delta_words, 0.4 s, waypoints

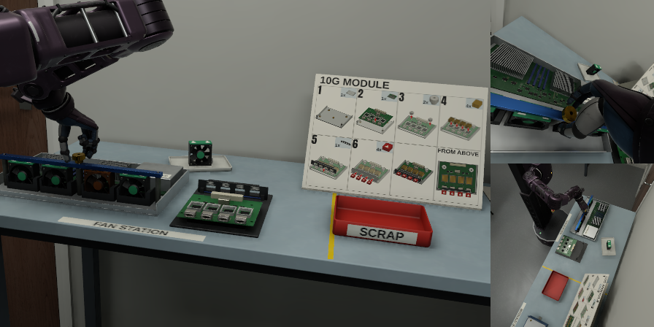R -348 350 1067, -2 100 0, 56 1 83, 38, tips 13 14 104, 20 64 105, 5 64 106, -8 34 56, -18 33 50. Base. Camera 447, 2 31 95, 100 -5 0

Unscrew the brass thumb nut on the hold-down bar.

R up 1 cw 30 tipright 1 close 14t501513498i499494499m500493498r500500498l500500499 B500500500
